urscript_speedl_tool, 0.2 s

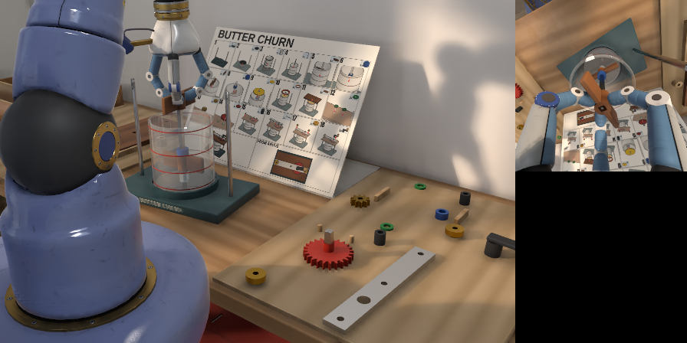R -144 288 1002, 3 100 1, -1 -1 100, 17, tips 0 -16 132, 17 9 132, -13 7 132. Base. Camera 475, -1 39 92, 100 1 0

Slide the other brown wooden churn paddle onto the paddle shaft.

speedl(in_tool([0.001, 0.001, 0.042, 0.00, 0.00, 0.00]), a=5)
rq_move(251)
set_thumb([0.000, 0.000, 0.000])
set_index([0.000, 0.000, 0.000])
set_middle([0.000, 0.000, 0.000])
set_base([0.000, 0.000, 0.00])
